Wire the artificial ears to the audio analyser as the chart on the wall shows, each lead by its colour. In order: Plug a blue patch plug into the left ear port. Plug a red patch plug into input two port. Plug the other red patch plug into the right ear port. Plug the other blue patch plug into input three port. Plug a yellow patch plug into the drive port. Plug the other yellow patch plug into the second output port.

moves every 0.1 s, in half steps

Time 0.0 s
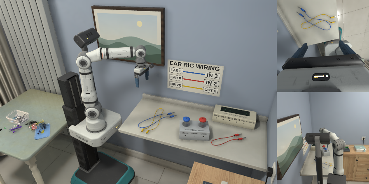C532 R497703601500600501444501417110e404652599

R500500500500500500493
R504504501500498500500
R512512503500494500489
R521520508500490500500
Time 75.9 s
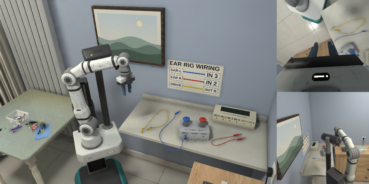C532 R469698557499600499575501566034e384669572

B498508415
B497508423
B500504435
B500506440
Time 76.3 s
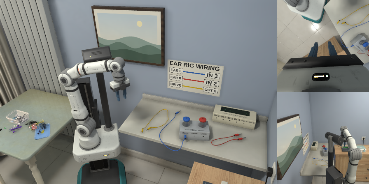C532 R463698545500600499585500553034e381669574

B500507446
R503500503500498500500 B501506454
B501507463
R505500505 B501507474
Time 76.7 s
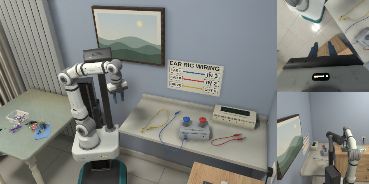C532 R460698540500600499589500546034e380669576

hold
hold
R501500502
hold
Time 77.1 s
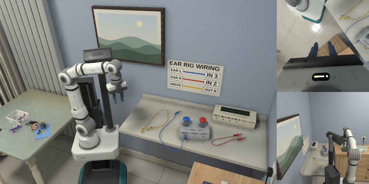C532 R459698539500600499590501545034e380669576

hold
hold
hold
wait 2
B502500500
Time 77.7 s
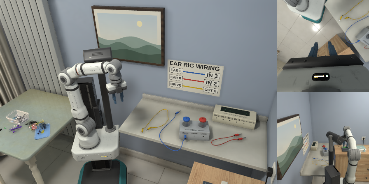C532 R459698539500600499590501545034e380669576

B509500500
B522500500
B535500499
B543499496
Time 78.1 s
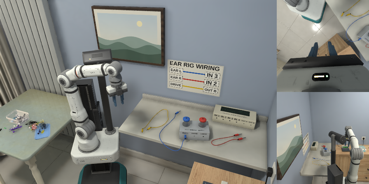C532 R460698530500600499589501545034e380669569

B549499495
B551499495
B550498495
B545498495
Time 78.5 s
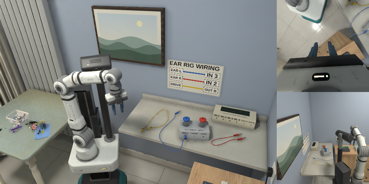C532 R461698509500600499589501545034e381669548

B538498495
B527498495
B515498495
B505498498
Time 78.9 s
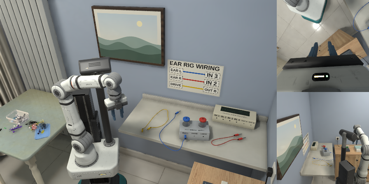C532 R461698500500600499589501545034e382669537

B501498506
B500498516
B499498531
B499498547
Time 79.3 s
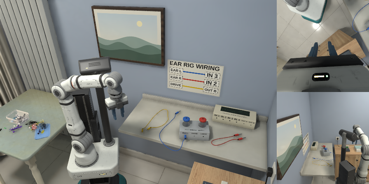C532 R463698502500600499588501548034e382669536

R501500504 B499498559
B500498571
B501498583
B501498593
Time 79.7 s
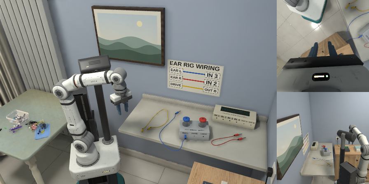C532 R467698511500600499582501558034e383669536

B501497600
B500496608
R497498503 B502498614
B501496620
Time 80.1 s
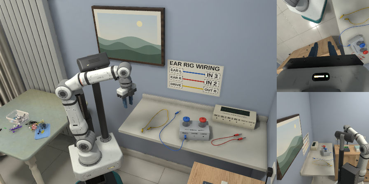C532 R475698530500600499567501575034e387669534

R499500502500498500500 B500494624
R493496504 B502497626
B503496625
B499491616
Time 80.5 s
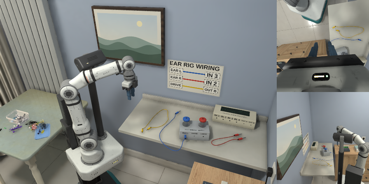C532 R475698553500600499544501590034e390669534

B503496609
B504496607
B502490594
B504492591
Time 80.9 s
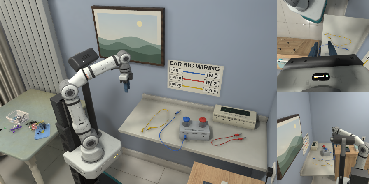C532 R470697573501600499522500597034e392669535

B505492587
R510506501 B502488574
R483492494 B503490565
B504491557
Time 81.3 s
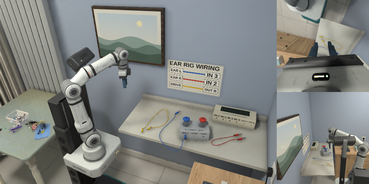C532 R467697584501600500508500600034e395669536

R510504503499502502500 B503488544
B503488535
B502489527
hold
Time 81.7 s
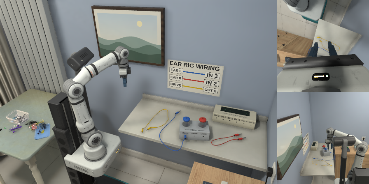C532 R466698590500600499502501600034e397669536

R495498497
hold
hold
hold
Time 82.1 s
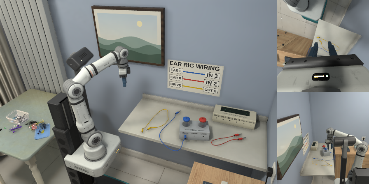C532 R466698590500600499501501600034e397669536

hold
hold
hold
hold
hold
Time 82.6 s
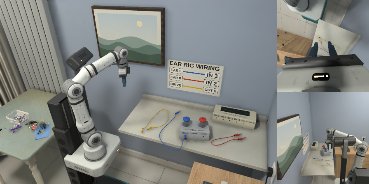C532 R466698590500600499501501600034e397669536

B501500500
B505500500
B512500500
B519500500
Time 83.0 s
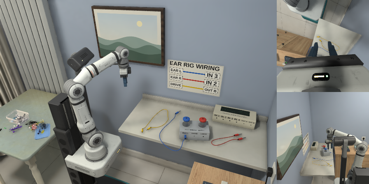C532 R469698589500600499501501600034e399669535

B525500500
B532500501
B538500502
B544501503
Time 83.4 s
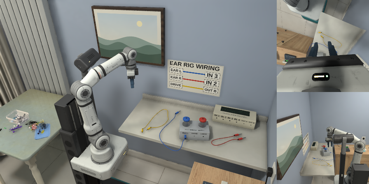C532 R479698584500600499501501600034e410669530

B549501503
B553501503
B556501504
B559501504
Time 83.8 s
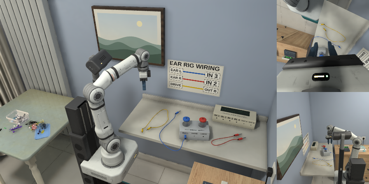C532 R501698573500600499501501600034e430669521

B561501504
B561501504
B561502505
B560502505
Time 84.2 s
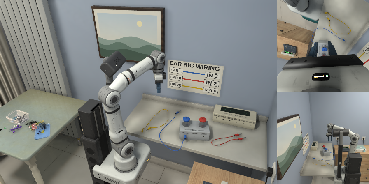C532 R521698564500600499501501600034e452669510

B557502505
B554502504
B551502504
B547502502
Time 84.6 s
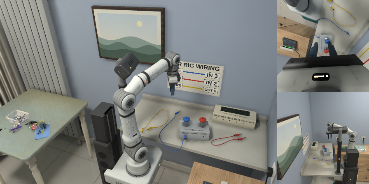C532 R542698555500600499500501600034e473669501

B541502501
B535502500
B529502499
B522503497
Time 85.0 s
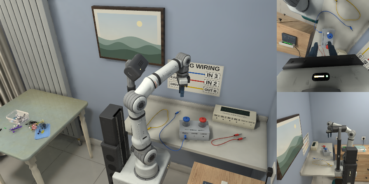C532 R556698549500600499499501600034e487669494

B515503496
B508503496
hold
hold
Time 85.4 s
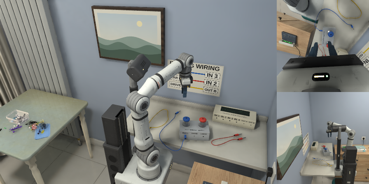C532 R559698547500600499499501600034e491669493

hold
hold
R504500501500504500500 B500500500
R506502500500508500500
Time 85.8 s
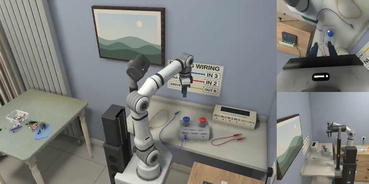C532 R559698548500600499500501600034e491669493

R513504499500514500500
R515504498500518500500
R521504497500522500500
R526506496500526500500
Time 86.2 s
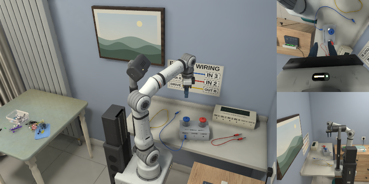C532 R562699547500600499512501599034e492668494

R532508498500532500500
R533510498500536500500
R537512499500538500500
R537512499500538500500
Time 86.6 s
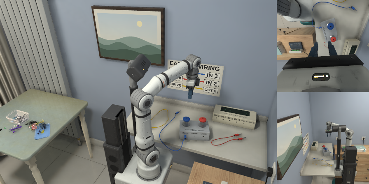C532 R570701547500600500539501592034e496668497

R537514499500538500500
R539516500500538500500
R538518498500538500500
R538518498498536499500
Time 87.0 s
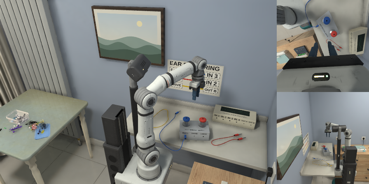C532 R578705547499600500563501578034e501668500

R536518497499536498500
R538518498501538498500
R538520498500538500500
R537522499500538500500
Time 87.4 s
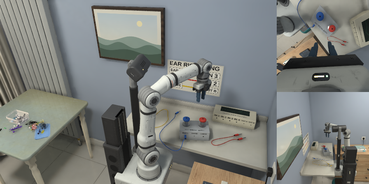C532 R586709547499600499581501558034e506668503

R539524502500538500500
R539524502500538500500
R543524503500538500500
R543526501500538500500
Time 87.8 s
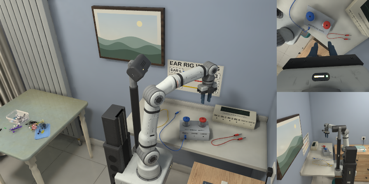C532 R594714548499600500594501534034e512669506

R540526498501536498500
R540526498501536498500
R539526500500538500500
R541526502500538500500
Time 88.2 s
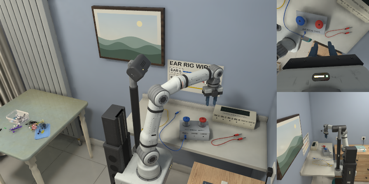C532 R603719548499600500600501507034e518670508

R541528500500538500500
R539528500500538500500
R541530500500538500500
R545532501500536500500
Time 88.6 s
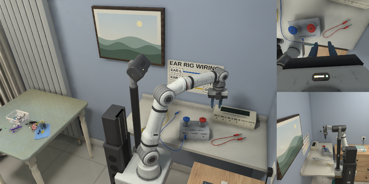C532 R610725548499600500599501483034e525672511

R545536501500536500500
R545538501500538500500
R543540503499538498500
R542542505499538498500
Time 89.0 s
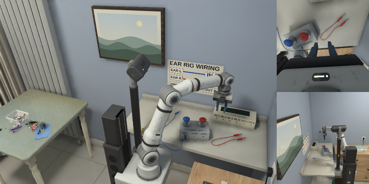C532 R620732548499600500591501458034e534675513

R544544505500538500500
R547544504500538500500
R547546504500538500500
R545546503500538500500
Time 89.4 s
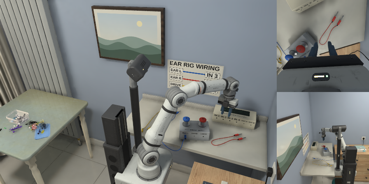C532 R631743549499600500573501432034e543679516

R547548504500536500500
R549550502501536498500
R548552504501538498500
R546552506500538500500
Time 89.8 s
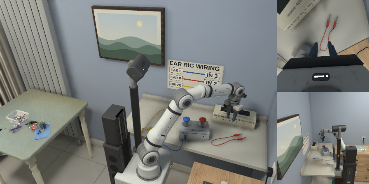C532 R641753550499600500552501415034e552685518

R544548507500534500500
R537542508501530498500
R530534506501524498500
R524528504500520500500
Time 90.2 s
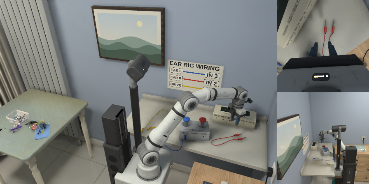C532 R648761551500600501536501407034e560691521

R518522503500514500500
R512514501500510500500
R506504500501506498500
hold
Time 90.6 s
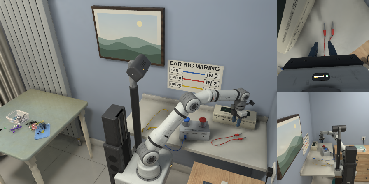C532 R651764552499600501528501404034e563694521

R500500500500500500500
hold
hold
R500504500
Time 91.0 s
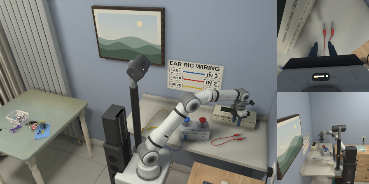C532 R651764552499600501528501404034e563694521

R502512499
R507522498
R511528497
R514534495
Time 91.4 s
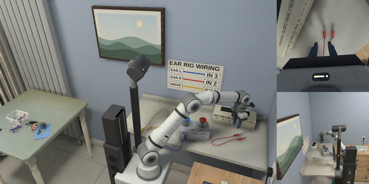C532 R652768551499600501528501404034e564695522

R514540495
R512548495
R509556496
R507554498
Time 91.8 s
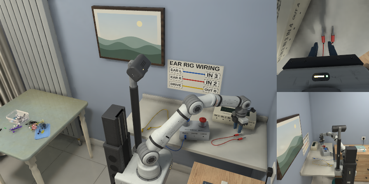C532 R655778550499600501528501404034e568698522

R504550499
R502540499
R500534500
R498526499
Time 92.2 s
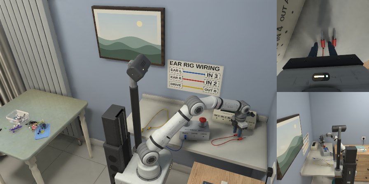C532 R655788550499600501528501404034e570701523

R498518499
hold
hold
R500500500
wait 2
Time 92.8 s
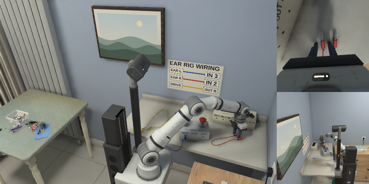C532 R655790550499600501528501404034e571701523

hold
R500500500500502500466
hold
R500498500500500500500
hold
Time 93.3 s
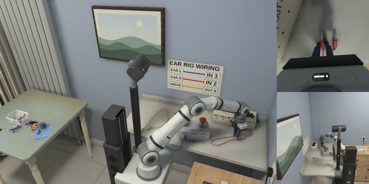C532 R655790550499600501527501404014e571701523

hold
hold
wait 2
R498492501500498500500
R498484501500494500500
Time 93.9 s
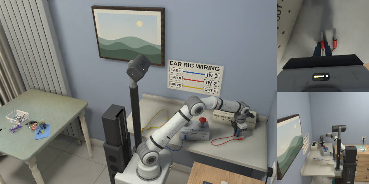C532 R655789550499600501528501404013e570701523

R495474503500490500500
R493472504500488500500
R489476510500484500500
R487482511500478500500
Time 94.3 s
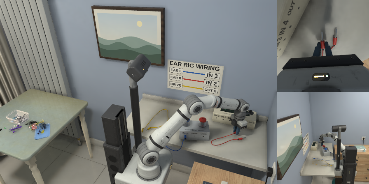C532 R654785551500600501534501406014e568699523

R484488514500472500500
R479490515500468500500
R478490519500468500500
R478490521500468500500
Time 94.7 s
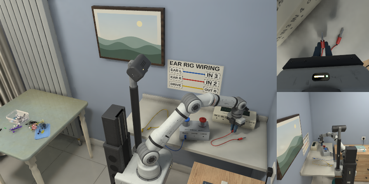C532 R650782554500600500553501415013e565696524

R477494523500468500500
R475496524500468500500
R474494526500468500500
R472496528500468500500
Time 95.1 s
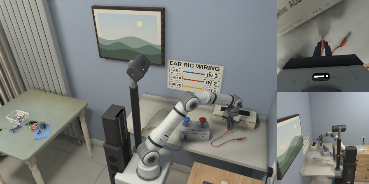C532 R644781560500600500573500432013e562694525

R472498530500466500500
R471498532500468500500
R472500534500474500500
R475502539500480500500
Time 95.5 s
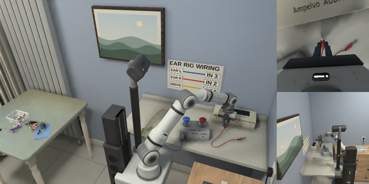C532 R638780566500600500586500449013e558692528

R482504537500484500500
R489504532500488500500
R500504523
R504502516
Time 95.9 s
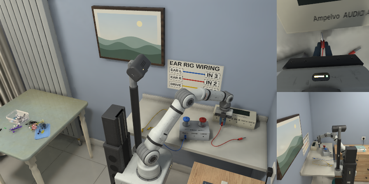C532 R636781572500600500590500457013e558693531

R504500507502498501500
hold
R500500500500500500500
hold
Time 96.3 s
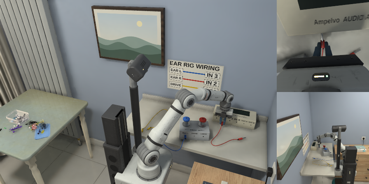C532 R636781574500600500591501458013e558693531

hold
R500498500
hold
hold
R500500500498500501500
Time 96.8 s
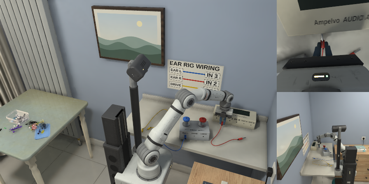C532 R636781574500600500591500458013e558693531

R500498500493500502500
R500500500488500505500
R500500500486500507500
R499500502485500509500
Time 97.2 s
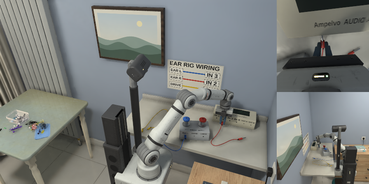C532 R637781574496600492590500457013e560696534

R499498502486500507500
R499500502488500505500
R500500500493500504500
R500500500495500503500
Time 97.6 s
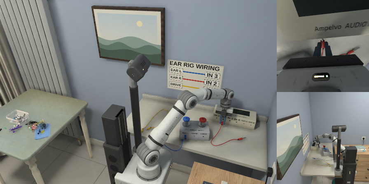C532 R636781574492599485590501457013e563700537

hold
hold
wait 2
R502500501
hold
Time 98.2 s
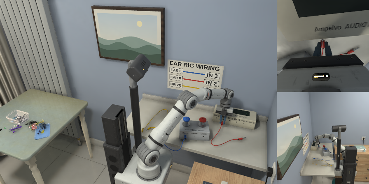C532 R637781574492598484590501457013e563700537

R503498503
R501498504
R501500504
R502500507
